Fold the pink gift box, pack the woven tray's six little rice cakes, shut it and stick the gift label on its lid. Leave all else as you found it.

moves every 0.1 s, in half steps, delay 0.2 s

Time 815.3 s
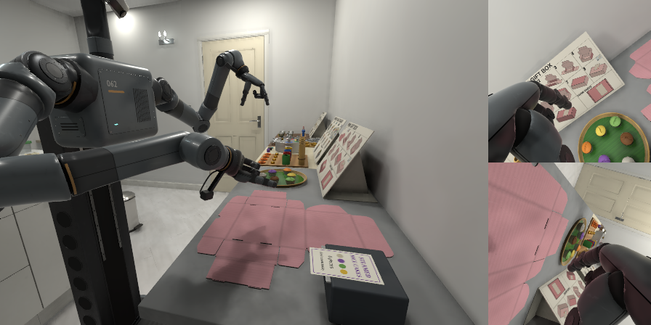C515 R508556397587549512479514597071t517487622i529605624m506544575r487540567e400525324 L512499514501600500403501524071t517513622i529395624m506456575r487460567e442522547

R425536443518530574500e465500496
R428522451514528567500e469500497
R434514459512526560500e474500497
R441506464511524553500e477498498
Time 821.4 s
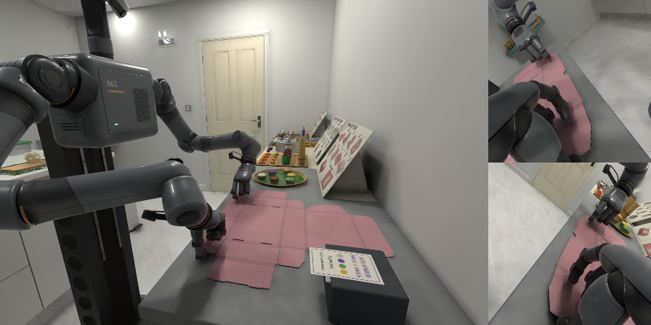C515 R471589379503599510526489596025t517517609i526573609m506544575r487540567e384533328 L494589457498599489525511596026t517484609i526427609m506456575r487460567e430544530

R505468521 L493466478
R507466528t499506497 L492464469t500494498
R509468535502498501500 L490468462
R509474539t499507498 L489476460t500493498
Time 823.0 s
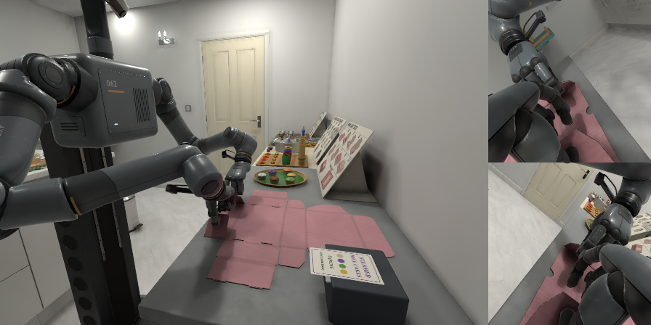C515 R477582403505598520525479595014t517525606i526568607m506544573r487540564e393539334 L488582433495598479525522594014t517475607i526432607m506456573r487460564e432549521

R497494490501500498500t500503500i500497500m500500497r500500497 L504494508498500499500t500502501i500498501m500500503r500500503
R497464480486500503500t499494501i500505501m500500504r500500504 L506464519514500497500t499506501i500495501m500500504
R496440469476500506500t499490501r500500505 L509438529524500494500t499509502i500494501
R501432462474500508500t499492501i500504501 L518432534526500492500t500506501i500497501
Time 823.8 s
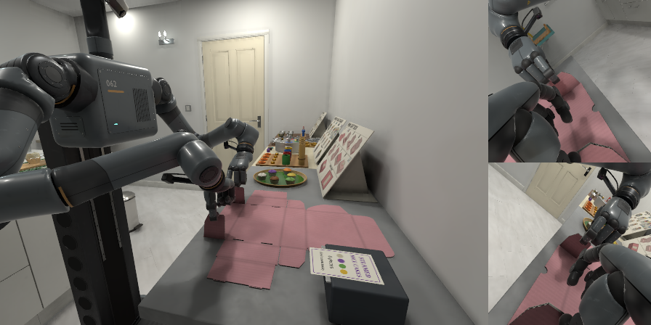C515 R479573394504599513525486596022t517519608i526571609m506544575r487540567e395533329 L493572440498599486525515596023t517482608i526428609m506456575r487460567e437545525

R580508431 L606508519
R579508435 L605510516
R576516438 L600518513
R573528445 L592526510
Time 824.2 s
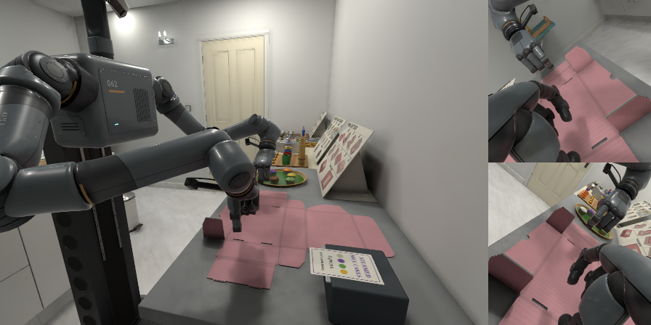C515 R495574379502599511525489596023t518519607i526573609m506544575r487540567e407530330 L515573444497599488526512596023t517481607i526426609m506456575r487460567e452539519

R569540455 L583538506501498498500
R562544463 L571544502
R546538474 L552540502
R530526483 L533530501
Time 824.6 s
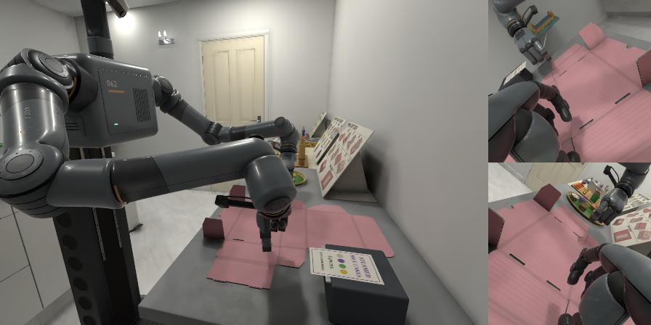C515 R511579367502599511525488596023t518519607i526573609m506544575r487540567e421527336 L535578447497599488525512596023t517481607i526426609m506456575r487460567e465532509

R514512490 L517516500
hold
hold
L497500501
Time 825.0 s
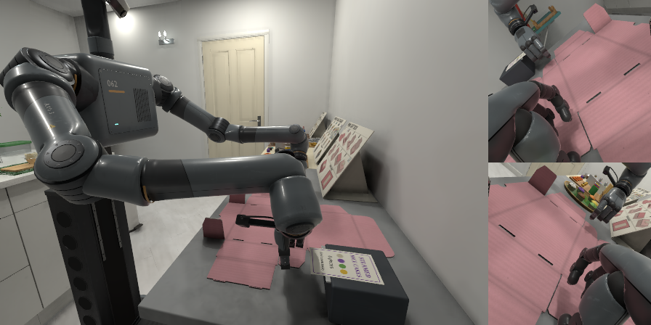C515 R519585363502599511525489596023t518519607i526573609m506544575r487540567e430525341 L543585447497599488525512596023t517481607i526426609m506456575r487460567e471527501

R502502501 L500502500
R504512499 L503514497
R505524498 L506526496
R503530499 L504530495
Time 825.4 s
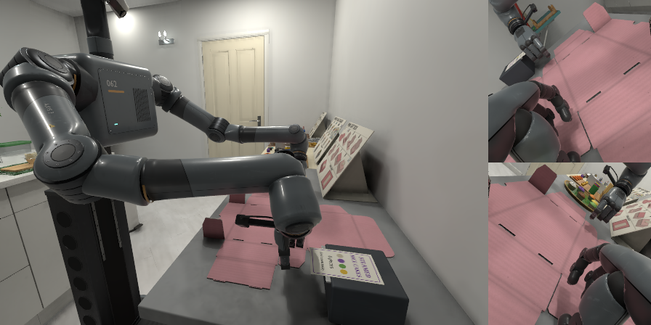C515 R519585363503599511525489596023t518519607i526573609m506544575r487540567e430525341 L543585447498599488525512596023t517481607i526426609m506456575r487460567e471527501

R501526503 L500526494
R502514507 L496514492
R502504511 L497504490
R502504513t499500501 L498502489
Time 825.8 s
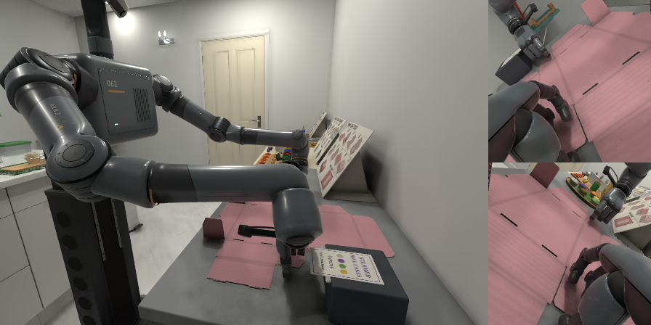C515 R520591363503599511525489596023t518519607i526573609m506544575r487540567e432526344 L544590446497599488525512596023t517481607i526426609m506456575r487460567e472527497

R503504514 L498502489t501500501
L498502493
R502502507t499501500 L498500493
R502496507 L500496494
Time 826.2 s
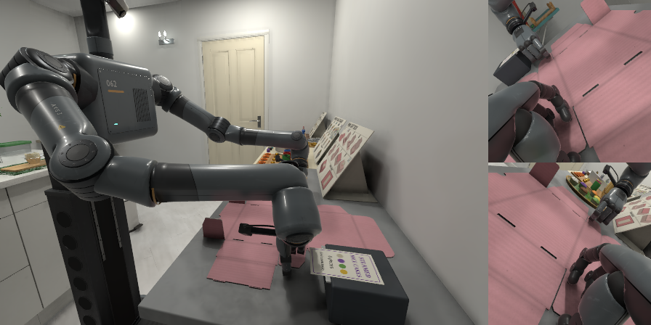C515 R520590365503599510525489596024t518518608i526573609m506544575r487540567e432526345 L543591444498599489525512596024t517482608i526426609m506456575r487460567e472527496

R500490506t499502500 L500490494t500498499
R500484506 L498484493t500497499
R500482506t499503499 L496480492t500496498
R503476510t500504498 L495476490
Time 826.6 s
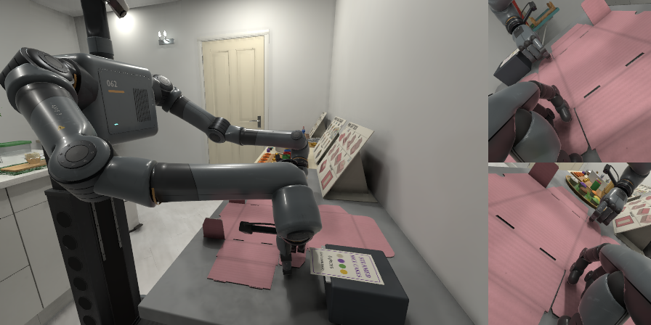C515 R520590365503599510525489596025t517517609i526573609m506544575r487540567e432526344 L543590444498599489525511596025t518483609i526426609m506456575r487460567e472527497

R503472514 L497472486
R507468522t500505498 L495470479t500495498
R509466529t500505498 L491466471
R510468538 L488468464t500494498
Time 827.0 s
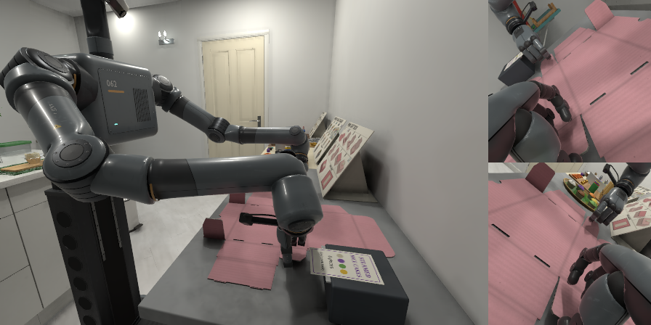C515 R520585366503599510525489596025t517517608i526573609m506544575r487540567e431525343 L543585443498599489525511596026t518483608i526426609m506456575r487460567e471527498

R510474542t500506498 L487476459
R511484546 L488486455499502502500
R513492547t501505500 L491496454t501495500
R513502547 L489504454
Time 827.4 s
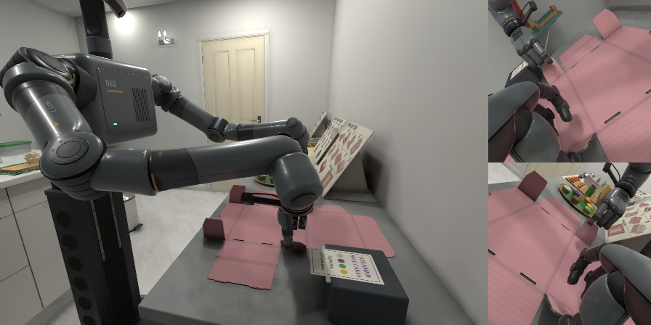C515 R522577371503599510525490596023t516519606i526573609m506544575r487540567e432524343 L541577437499599489525511596023t517481606i526426609m506456575r487460567e471527498

R512510545t502502501 L487510453t500498501
R512514543t501500502 L488518455t500501502
R511514540503500499500t501498501i500498500 L490512458496500501500t500502502i500503500
R507520534508500496500t500500501r500500499 L488518468491500501500t500500501i500503499m500500499
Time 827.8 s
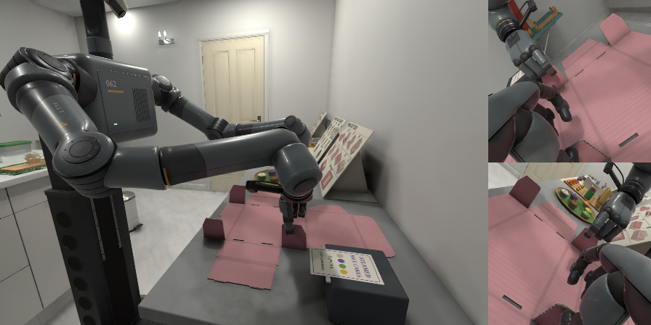C515 R524576381503599510525489596019t517523606i526573609m506544575r487540567e434525346 L539576428498599489525511596019t517477606i526426609m506456575r487460567e471528495

R505524527515500495500t500505499i500494498m500500497r500500497 L490526475484500503500t501495499i500506498m500500497r500500497
R506530519521502495500t500503499i500498499 L495530483479500505500t500498499i500502499
R505534510524502494500t500503500i500498500m500500497r500500497 L498532489476500506500t500497500i500502500m500500497
R502532505521500495500t500502500i500499500r500500499 L500528494479500505500t500498500i500501500
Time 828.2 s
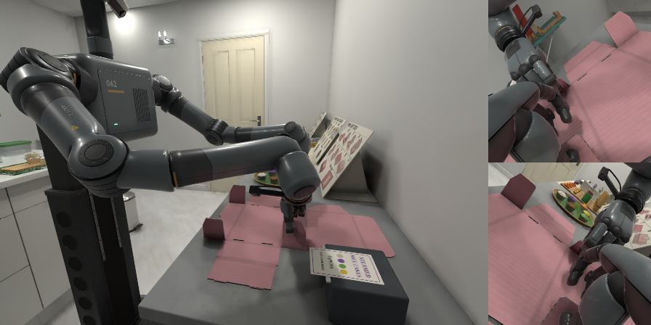C515 R526580388504599516525483595018t518523607i526570608m506544574r487541566e436527350 L537580421496598483525517595018t517477607i526430608m506456574r487460566e470529490

R499520502515500495500t500502500i500498500m500500499r500500499 L499520497485500505500t500498500i500502500r500499499
R499492497501500498500t500503500i500497500m500500498r500501498 L502494507497500501500t500497500i500503500m500500498r500499498
R496466488488500504500i500497500m500500498e495486473 L502466518512500496500t500497500i500503500
R494442481476500506500t499500500i500499500m500500499r500500499e496476463 L504442529522500493500t500500501i500501500m500501500r500501500
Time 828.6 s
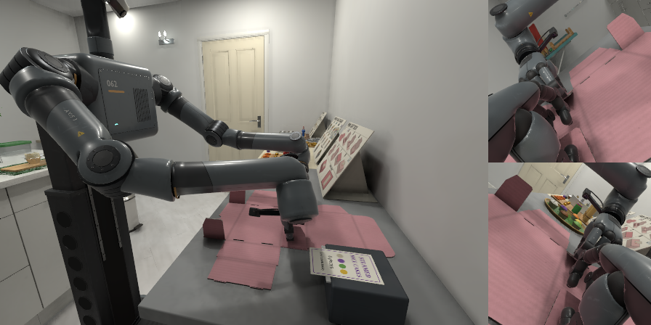C515 R527586390508595530524469592013t518526607i526568607m506544571r487541563e436529354 L537585418492595469524532591013t518474606i526432608m506456571r487460563e470529487

R490434481472500507500t499496501i500503501m500500503r500499503e495476462 L502432537526500492500t500504501i500497501m500500503r500501503
R471452498471500509500t500491502i501508502m500500505r500499505 L493442555521500495500t500509501i501492502m500500505r500501504
R450482520474500508500i501507501m500500505 L481462572514500497500i501493501r500500504
R444514533481500506500t500495501 L471482587507500498500
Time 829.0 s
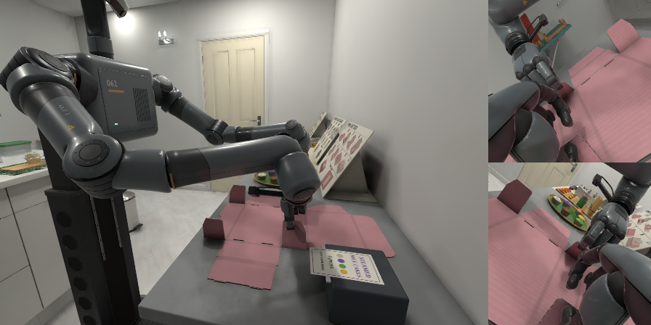C515 R526576386505599516525483595012t517527607i526566608m506544570r487541562e434525347 L538575424496598482525519595011t518473607i526434608m506457571r487460563e470529494

R448538532488500504500t500498499 L464496593m500500501
R463554521 L465510596
R478560509 L469520591
R489550502 L474532584
